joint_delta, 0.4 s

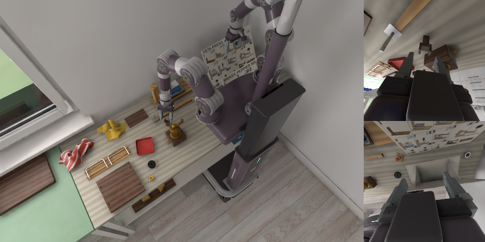R joints 6 1 23 119 0 37 -6, 352 -219 350, 0 0 -100, 0 -100 0, 94. L joints 12 35 59 78 -45 25 -18, 324 316 93, -23 26 -94, -76 -65 0, 54. Torso joints 836. Base. Camera -404 583 1345, 45 -23 -86, -56 -82 -7

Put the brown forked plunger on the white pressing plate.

R500499500501500500500500 L495564513436476491530500 B500500500
